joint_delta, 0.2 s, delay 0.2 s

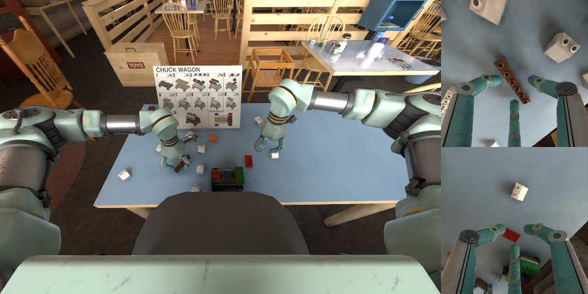R joints 89 40 -96 108 -124 101 39, 476 -187 814, 0 0 -100, -100 5 0, 37, tips 0 -27 147, 23 13 146, -23 14 146. L joints 83 40 -102 112 -129 92 -74, 444 180 742, 0 0 -100, -50 -87 0, 54, tips 0 35 147, 30 -18 146, -30 -18 147. Torso joints 264. Base. Head 0 52. Camera 102 0 1292, 62 0 -79, 0 -100 0

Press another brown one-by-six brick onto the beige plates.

R500500500500500500500501t500500500i500501500m500500500 L498497500499498499503501t500501500i500500500m500500500 B500500500 E501500
